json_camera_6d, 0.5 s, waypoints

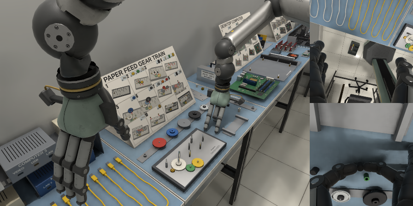R 279 69 993, 3 85 52, -52 46 -72, 8, tips 0 -16 129, 23 87 141, 0 10 131, -23 91 139. L -99 102 410, 5 83 55, 49 -50 71, 126, tips 0 76 145, 23 -74 147, 0 -74 147, -23 -74 147. Base. Camera 1426, -5 -83 -55
{"right": {"position": [0.279, 0.069, 0.993], "rotation": [0.853, 0.248, -0.459, -0.520, 0.461, -0.719], "gripper": 0.008, "thumb": [0.000, -0.016, 0.129], "index": [0.023, 0.087, 0.141], "middle": [0.000, 0.010, 0.131], "ring": [-0.023, 0.091, 0.139]}, "left": {"position": [-0.099, 0.102, 0.410], "rotation": [-0.868, -0.233, 0.439, 0.494, -0.499, 0.712], "gripper": 0.126, "thumb": [0.000, 0.076, 0.145], "index": [0.023, -0.074, 0.147], "middle": [0.000, -0.074, 0.147], "ring": [-0.023, -0.074, 0.147]}, "base": [0.000, 0.000, 0.000]}

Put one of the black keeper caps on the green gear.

{"right": {"position": [0.278, 0.055, 0.984], "rotation": [0.853, 0.244, -0.461, -0.520, 0.462, -0.718], "gripper": 0.000, "thumb": [0.000, -0.013, 0.127], "index": [0.023, 0.086, 0.142], "middle": [0.000, 0.006, 0.128], "ring": [-0.023, 0.091, 0.139]}, "left": {"position": [-0.099, 0.103, 0.410], "rotation": [-0.868, -0.232, 0.439, 0.494, -0.499, 0.712], "gripper": 0.126, "thumb": [0.000, 0.076, 0.145], "index": [0.023, -0.074, 0.147], "middle": [0.000, -0.074, 0.147], "ring": [-0.023, -0.074, 0.147]}, "base": [0.000, 0.000, 0.001]}
